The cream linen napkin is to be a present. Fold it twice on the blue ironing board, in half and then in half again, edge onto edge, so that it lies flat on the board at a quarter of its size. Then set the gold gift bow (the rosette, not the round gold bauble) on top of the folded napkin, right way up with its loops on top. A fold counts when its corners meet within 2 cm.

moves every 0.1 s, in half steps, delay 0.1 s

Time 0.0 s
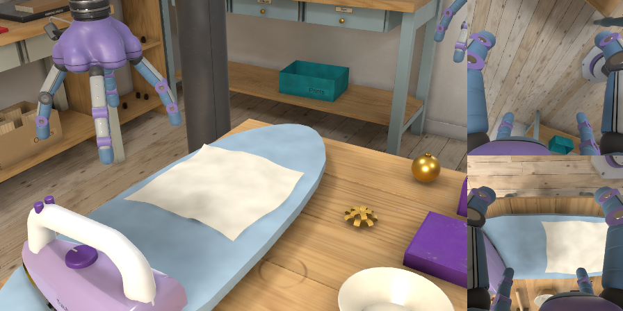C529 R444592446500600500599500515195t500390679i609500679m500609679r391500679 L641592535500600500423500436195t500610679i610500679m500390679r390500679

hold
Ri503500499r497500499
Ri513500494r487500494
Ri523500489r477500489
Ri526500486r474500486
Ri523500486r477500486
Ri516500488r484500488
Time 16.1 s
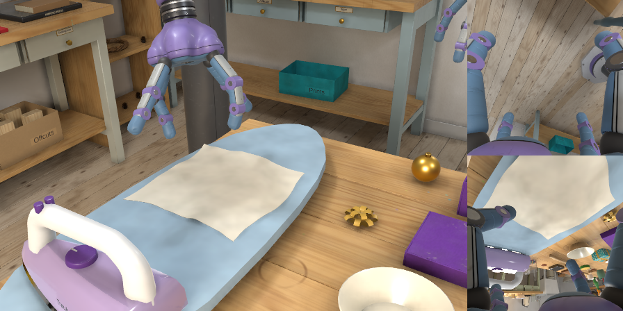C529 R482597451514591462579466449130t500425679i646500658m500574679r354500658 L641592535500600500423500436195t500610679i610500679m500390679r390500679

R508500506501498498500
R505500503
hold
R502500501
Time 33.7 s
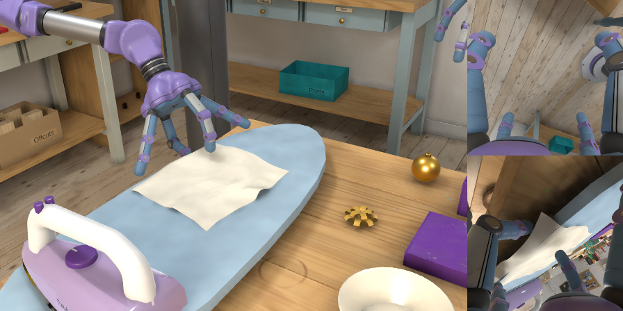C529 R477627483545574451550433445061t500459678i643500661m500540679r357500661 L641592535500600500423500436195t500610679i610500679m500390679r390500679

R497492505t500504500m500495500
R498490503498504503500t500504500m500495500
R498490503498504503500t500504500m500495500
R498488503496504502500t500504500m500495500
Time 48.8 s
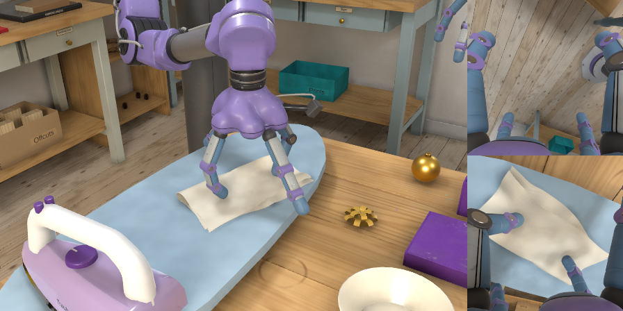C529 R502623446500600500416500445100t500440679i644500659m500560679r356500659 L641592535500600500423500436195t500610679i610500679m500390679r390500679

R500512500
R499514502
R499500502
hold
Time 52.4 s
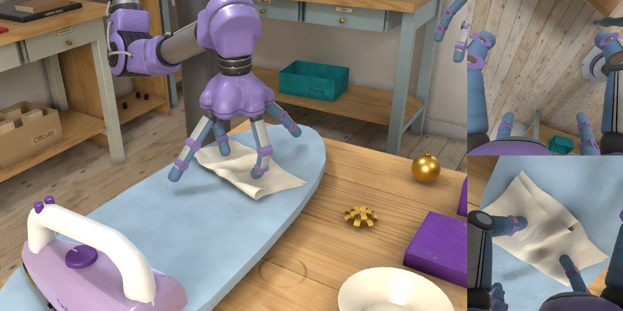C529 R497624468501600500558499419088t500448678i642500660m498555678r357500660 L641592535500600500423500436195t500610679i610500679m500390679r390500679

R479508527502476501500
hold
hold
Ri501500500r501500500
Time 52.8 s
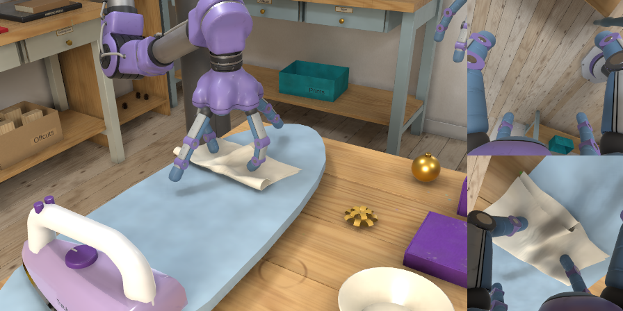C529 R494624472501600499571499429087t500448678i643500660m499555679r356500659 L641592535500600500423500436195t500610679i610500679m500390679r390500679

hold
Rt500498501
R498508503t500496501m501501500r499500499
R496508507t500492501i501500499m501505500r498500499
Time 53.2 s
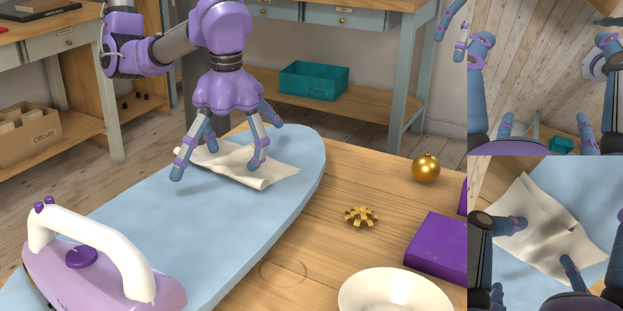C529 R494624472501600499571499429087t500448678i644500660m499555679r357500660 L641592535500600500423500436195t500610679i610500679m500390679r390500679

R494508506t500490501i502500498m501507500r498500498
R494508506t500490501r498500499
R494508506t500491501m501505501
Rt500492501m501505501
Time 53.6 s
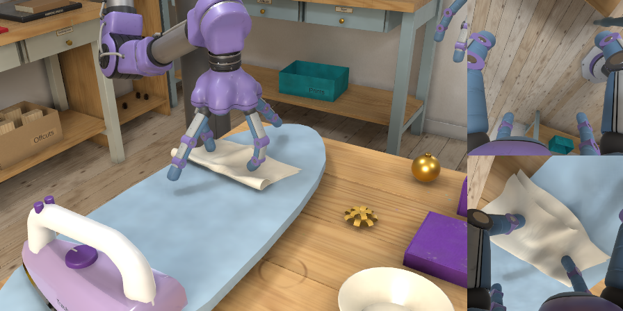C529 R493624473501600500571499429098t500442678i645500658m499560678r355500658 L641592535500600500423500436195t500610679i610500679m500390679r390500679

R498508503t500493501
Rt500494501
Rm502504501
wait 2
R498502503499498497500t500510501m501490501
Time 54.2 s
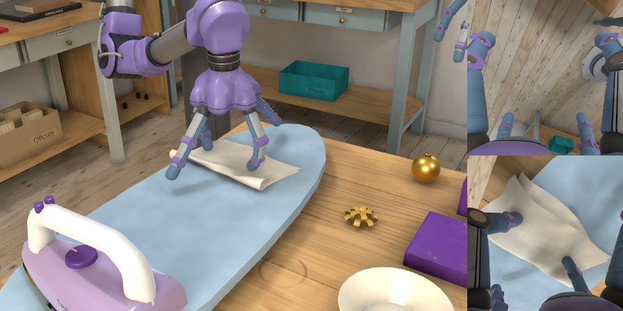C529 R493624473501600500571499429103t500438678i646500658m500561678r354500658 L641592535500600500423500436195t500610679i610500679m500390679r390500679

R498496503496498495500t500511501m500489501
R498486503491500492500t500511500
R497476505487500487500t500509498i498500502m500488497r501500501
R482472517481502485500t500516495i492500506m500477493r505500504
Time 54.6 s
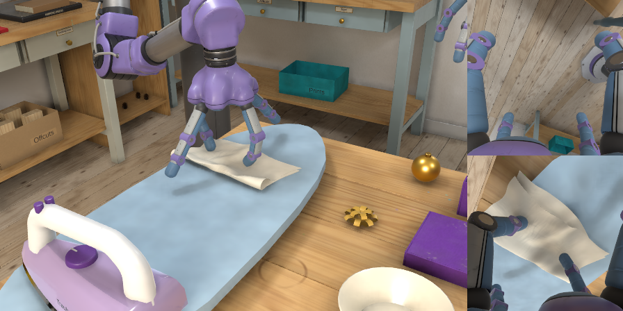C529 R492622474505600496571494430083t500449679i646500658m500551679r354500658 L641592535500600500423500436195t500610679i610500679m500390679r390500679

R466476530477506487500t500501500i501500500m500499500r500500499
R453478541475508488500m500506502
R450478546471508486500t500492503r496500497
R452488543472506484500
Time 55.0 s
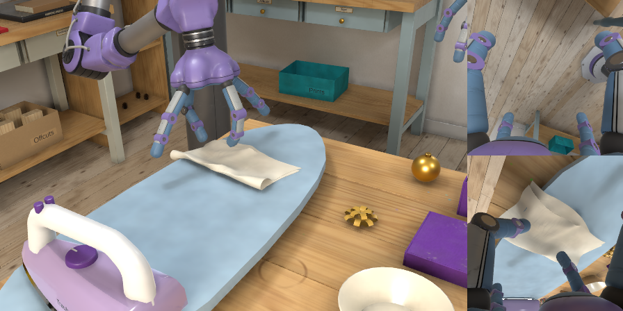C529 R484616481515596475565472430077t500452679i645500658m500548678r355500658 L641592535500600500423500436195t500610679i610500679m500390679r390500679

R465506534476502482500
R473518525479500481500
R474524524482500481500
R479530520483500479500
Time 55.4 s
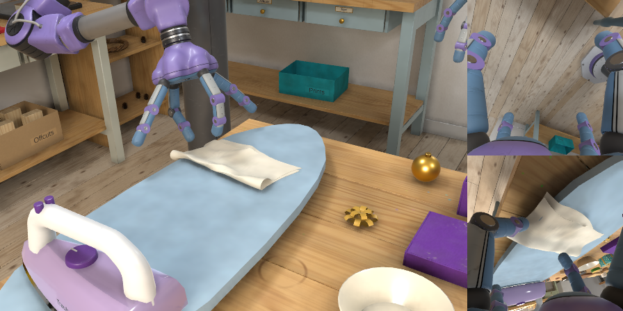C529 R478618487526588459560452435079t500451679i646500658m500550679r354500657 L641592536500600500423500436195t500610679i610500679m500390679r390500679

R487540513482498476500
R492546509482496476500
R498542499486494478500
R512530482494494484500
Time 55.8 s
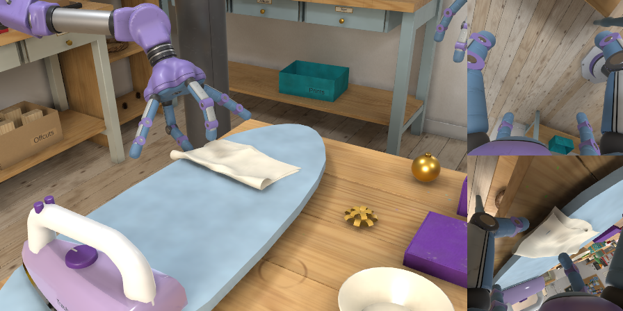C529 R476625489538578450553438443079t500451679i646500658m500550679r354500657 L641592535500600500423500436195t500610679i610500679m500390679r390500679

R523518470499496490500
R526510469502498494500
R519504479502498497500
R509502489
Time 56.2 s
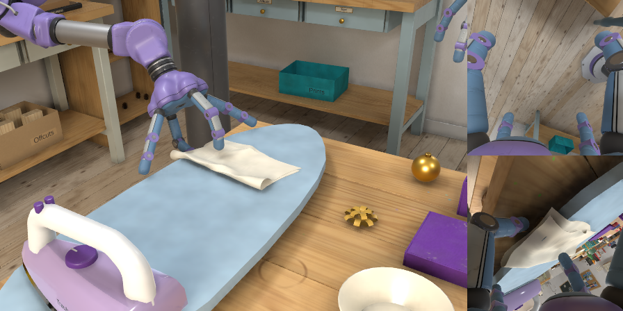C529 R481628484545575451550433445079t500451679i646500658m500550679r354500657 L641592535500600500423500436195t500610679i610500679m500390679r390500679

hold
hold
R493500503t500506500m500495500
R491500506497500501500
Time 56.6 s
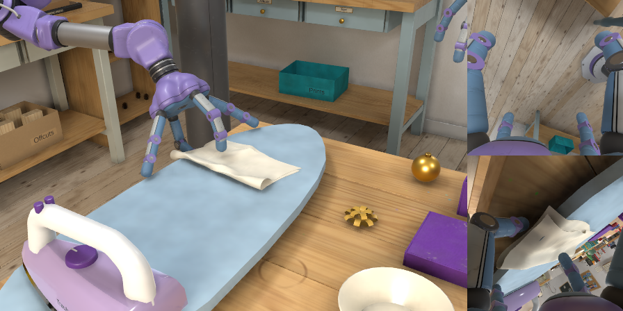C529 R482628483545575451550434445079t500451679i646500658m500550679r354500657 L641592535500600500423500436195t500610679i610500679m500390679r390500679

R490500508t500506500
R493500507t500506500m500495500
R493500507t500506500m500496500
R493498507t500506500m500496500
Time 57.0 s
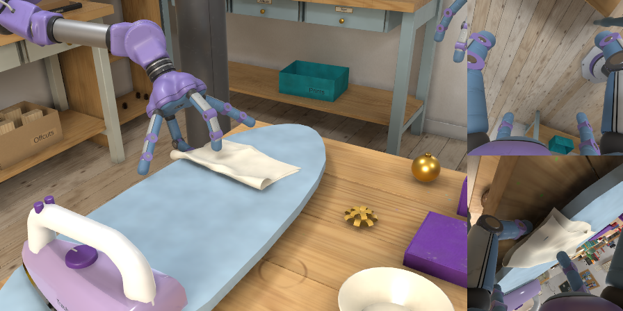C529 R480628485545574450550433446063t500460679i646500658m500543679r354500657 L641592535500600500423500436195t500610679i610500679m500390679r390500679

R493498507t500506500m500495500
R494498506t500506500
R497494505499502502500t500506500m500496500
R497490505t500506500m500495500
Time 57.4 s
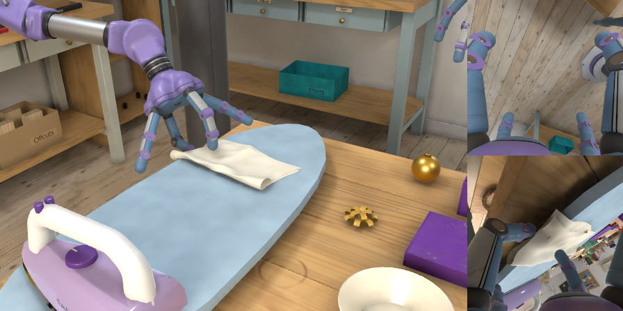C529 R478627486545574450550433446053t500466679i646500658m500539679r354500657 L641592535500600500423500436195t500610679i610500679m500390679r390500679

R497488505499504502500t500506500
R496490502t500506499m500495500
R498490503498502503500t500506499m500495500
R497490505498502503500t500505500m500495500
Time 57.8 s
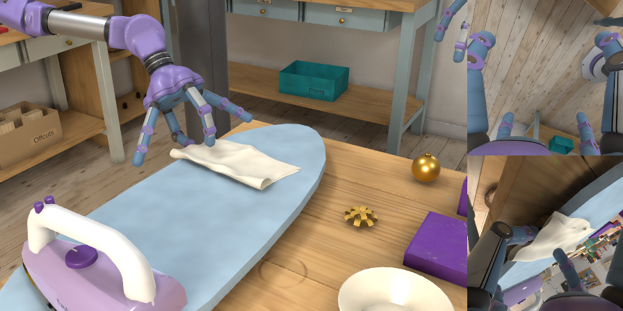C529 R478625487543574448550433445039t500474679i646500658m500533679r354500657 L641592535500600500423500436195t500610679i610500679m500390679r390500679

R497488505t500504500m500495500
R498490503499502502500t500504500m500495500
R498490503498504503500t500505500m500495500
R499488504m500495500
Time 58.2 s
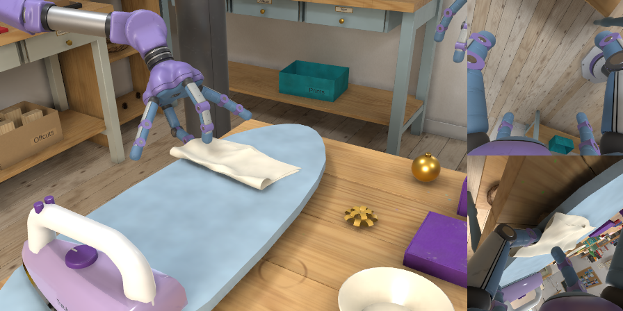C529 R477623488540574447550433445028t500480679i646500658m500527679r354500657 L641592535500600500423500436195t500610679i610500679m500390679r390500679

R498494503t500504500m500495500
R496502502t500505500m500495500
R496504502t500505500m500495500
R498504503t500505500m500495500
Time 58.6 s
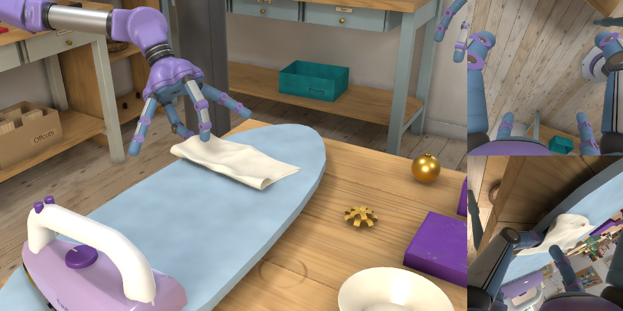C529 R476622488540574446550433445018t500485679i646500658m500523679r354500657 L641592535500600500423500436195t500610679i610500679m500390679r390500679

R499506502t500505500m500494500
R498506503t500505500m500494500
R496504502t500505500m500494500
R498504503t500505500m500494500
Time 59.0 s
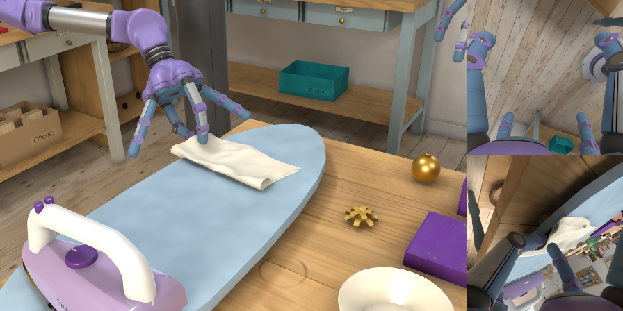C529 R476623489540574446550433445005t500491679i646500658m500516679r354500657 L641592535500600500423500436195t500610679i610500679m500390679r390500679

R498504503t500506500m500494499
Rt500506500m500493499
Rt500505500m500492499
Rm500490499
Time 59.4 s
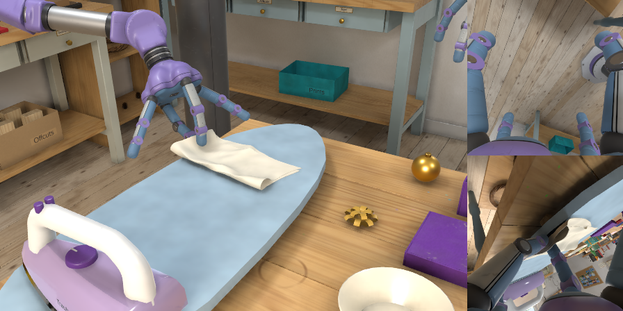C529 R476624489540574446550433445000t500495681i646500658m500514682r354500657 L641592535500600500423500436195t500610679i610500679m500390679r390500679

Rt500507498i499500501m500490495r501500501
Rt500511495i494500505m500486492r505500504
Ri492500506r508500507
Ri492500506r508500506
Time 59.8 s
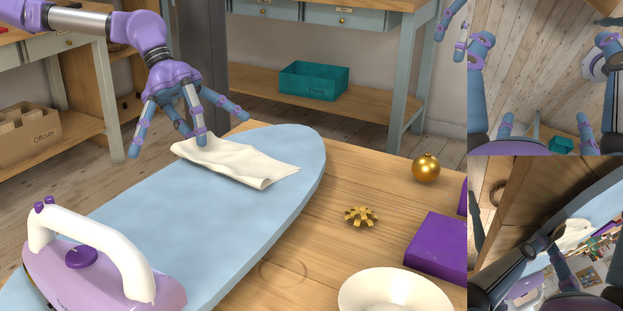C529 R475624489540574446550433445000t500495682i641500661m500514682r358500661 L641592535500600500423500436195t500610679i610500679m500390679r390500679

Ri492500506r508500506
Ri492500505r508500506
R501498498i492500505r508500505
R508488491508500506500i493500505r508500505
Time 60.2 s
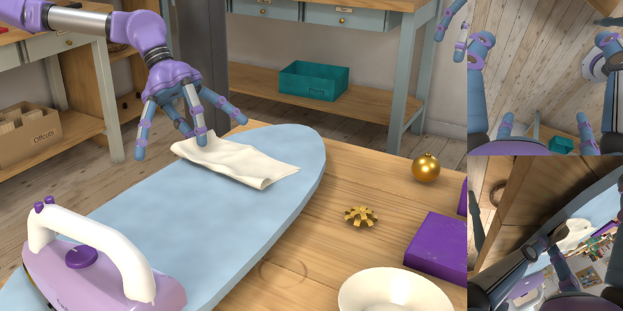C529 R476624489540574446550433445000t500495682i633500667m500514682r366500667 L641592535500600500423500436195t500610679i610500679m500390679r390500679

R517474482518500512500i495500503r506500504
R521466476525500517500i495500503r507500504
R524464475528500516500i494500504
R527466475526502515500r504500502
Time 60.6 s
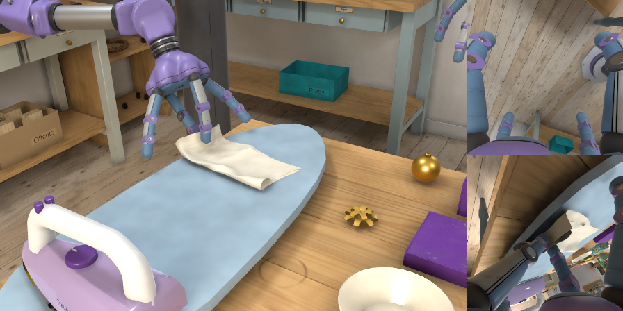C529 R479618485532585459556448435000t500495682i626500672m500514682r376500673 L641592535500600500423500436195t500610679i610500679m500390679r390500679

R532470471522502514500i495500503r503500501
R536474468518502512500
R539476466516504513500i498500501
R544478460517506514500
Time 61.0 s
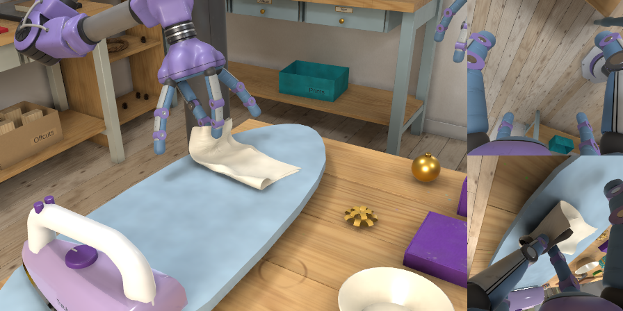C529 R486612479524593472559463428000t500495682i621500674m500514682r379500674 L641592535500600500423500436195t500610679i610500679m500390679r390500679

R553480453518506517500
R558486445518504517500
R566494441518500517500
R568506437519496518500
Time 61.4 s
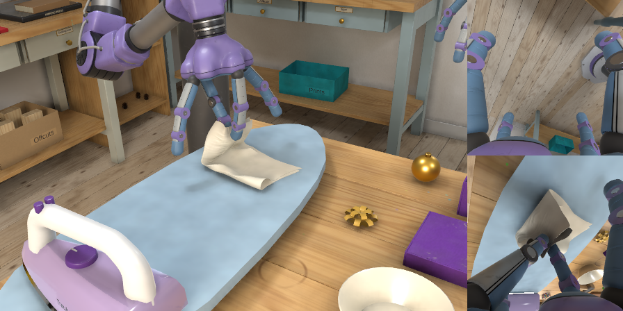C529 R495609470514597483560478424000t500495682i621500675m500514682r379500674 L641592535500600500423500436195t500610679i610500679m500390679r390500679

R568518437518494519500
R557526447515492517500
R541530460513490513500
R523524477508492510500
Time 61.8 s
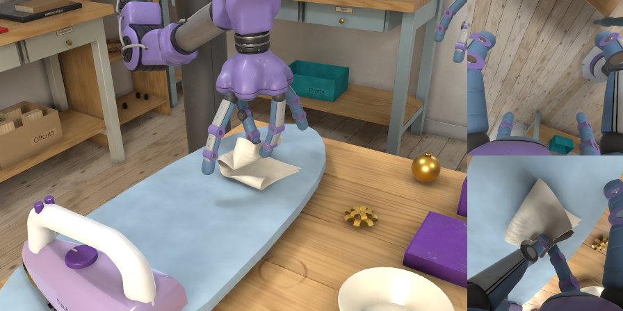C529 R509614458502600498567498426000t500495682i621500675m500514682r379500674 L641592535500600500423500436195t500610679i610500679m500390679r390500679

R508514491502496504500
hold
hold
hold
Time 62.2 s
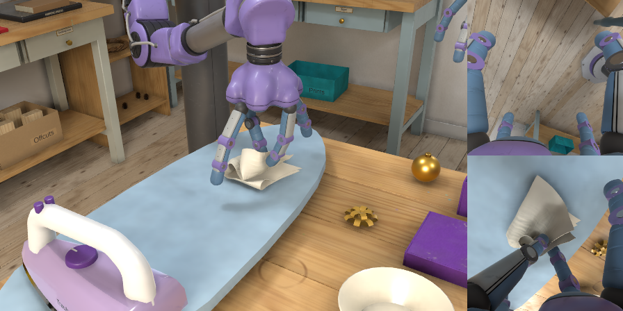C529 R510616457500600500569500428000t500495682i621500675m500514682r379500674 L641592535500600500423500436195t500610679i610500679m500390679r390500679

hold
hold
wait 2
R504506498504488505500
R505512496509476511500
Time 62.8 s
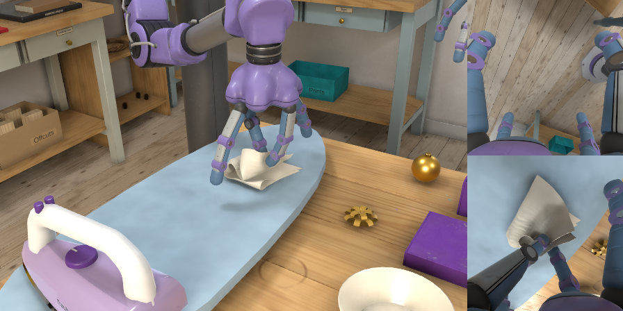C529 R510616457499600500571501430000t500495682i621500675m500514682r379500674 L641592535500600500423500436195t500610679i610500679m500390679r390500679

R508514496510472514500
R505516496510472514500
R505514496508472513500
R505512496508474513500
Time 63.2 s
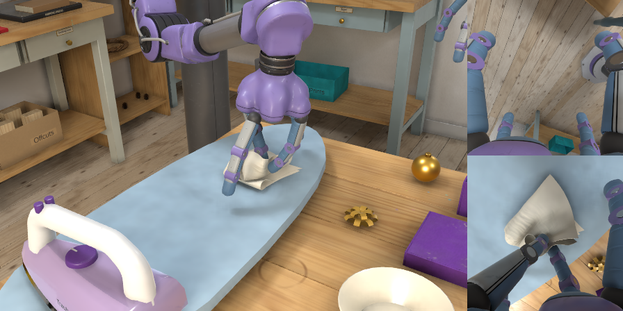C529 R511619456489599507583513446000t500495682i621500675m500514682r379500674 L641592535500600500423500436195t500610679i610500679m500390679r390500679

R503508499504484508500
hold
hold
hold
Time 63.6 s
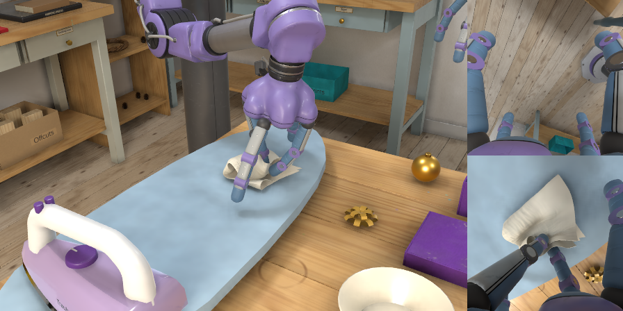C529 R511620456485598508586517453000t500495682i621500675m500514682r379500674 L641592535500600500423500436195t500610679i610500679m500390679r390500679

R500500500
hold
R494492501498502496500
R484478506491508484500
R471466514487512477500
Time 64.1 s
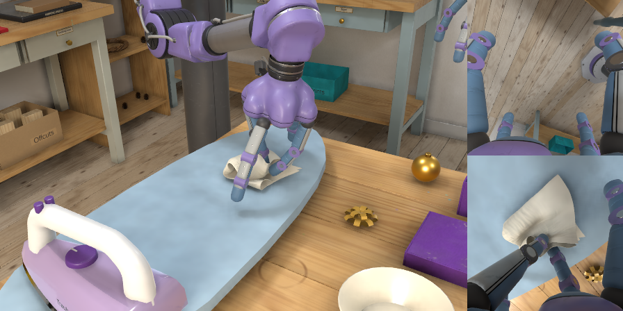C529 R510619456487599507586515451000t500495682i621500675m500514682r379500674 L641592535500600500423500436195t500610679i610500679m500390679r390500679

R462460520485514473500
R459458525485514473500
R454462532488514478500
R454470537491512484500
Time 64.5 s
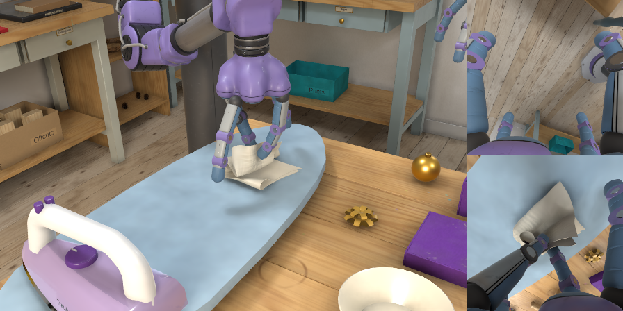C529 R504612460504600496582495443000t500495682i621500675m500514682r379500674 L641592535500600500423500436195t500610679i610500679m500390679r390500679

R459478533495508489500
R469484525497506493500
R482492512
hold
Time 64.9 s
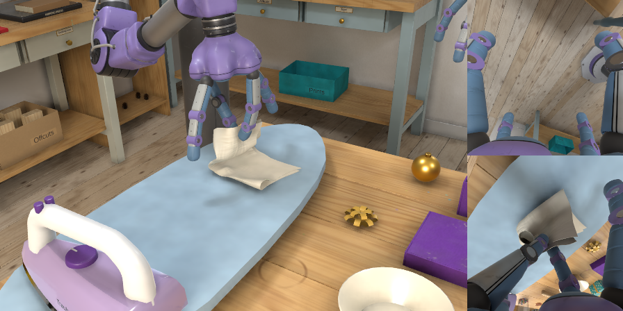C529 R496606466512599489577484438000t500495682i621500675m500514682r379500674 L641592535500600500423500436195t500610679i610500679m500390679r390500679

hold
R501502498
hold
hold
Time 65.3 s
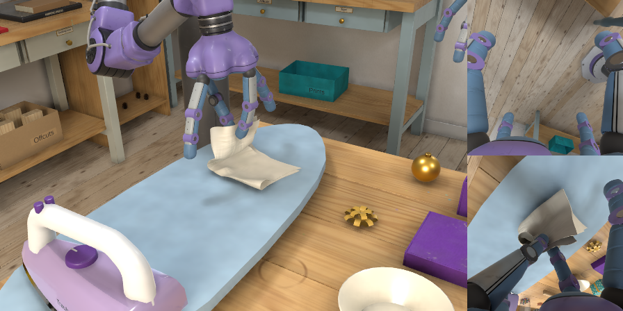C529 R496606466512599490577484438000t500495682i621500675m500514682r379500674 L641592535500600500423500436195t500610679i610500679m500390679r390500679

hold
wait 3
R512510486503510502500
R525522473506518506500
R538528468507520507500
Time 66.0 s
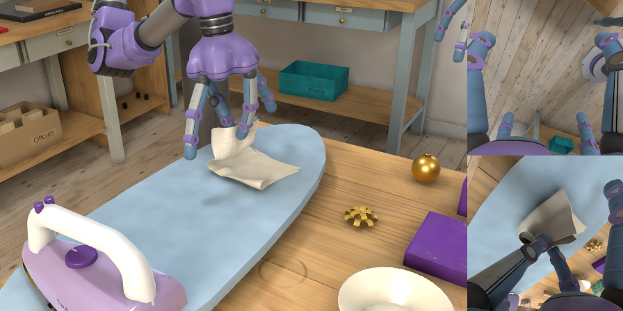C529 R496607465511599491575485436000t500495682i621500675m500514682r379500674 L640592535500600500423500436195t500610679i610500679m500390679r390500679

R539530471508518510500
R541532475511514512500
R543534478514508514500
R541530482514504514500
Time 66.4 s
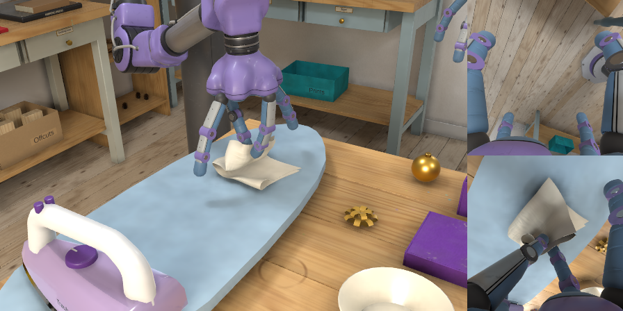C529 R504614459504600497567495426000t500495682i621500675m500514682r379500674 L641592535500600500423500436195t500610679i610500679m500390679r390500679

R535526487513502513500
R522514493509500508500
R508504498
hold
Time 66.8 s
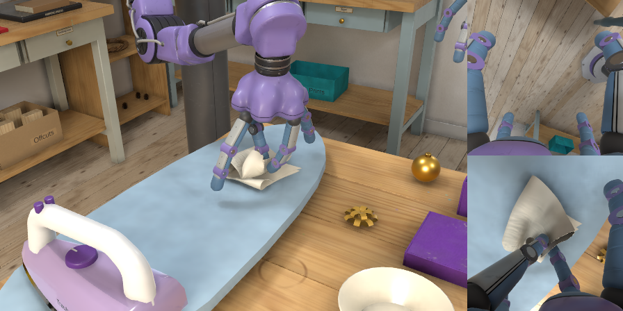C529 R511619457494600508566509425000t500495682i621500675m500514682r379500674 L641592535500600500423500436195t500610679i610500679m500390679r390500679

hold
hold
R500500500497500501500t500507496i502500499m500487492r498500499
R503502499t500497499i512500493m500497495r489500494
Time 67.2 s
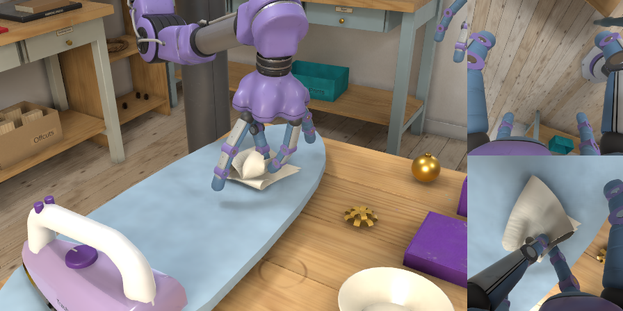C529 R511619457494600507566509425000t500495682i621500675m500514682r379500674 L641592535500600500423500436195t500610679i610500679m500390679r390500679

R506502499t500485499i516500490m500507497r480500487
R505502496t500485497i519500487m500511497r483500489
R506500494t500486497i515500489m500513500r486500489
R506500494t500490498i511500492m500508500r491500493
